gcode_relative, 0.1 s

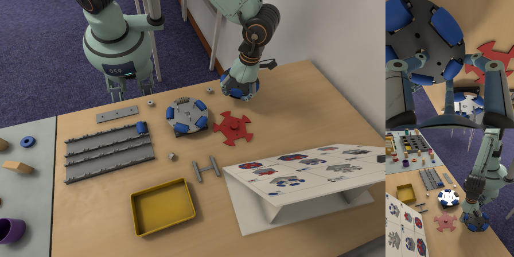R 370 466 63, -5 1 -100, 86 -50 -5, 63, tips 0 -48 147, 30 18 145, -31 18 145. Base. Camera 791 215 572, -49 11 -86, 17 98 3

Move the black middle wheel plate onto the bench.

G91 G1 X-0.3 Y-0.3 Z-12.0 A0.0 B0.2 C-0.5 S48.6
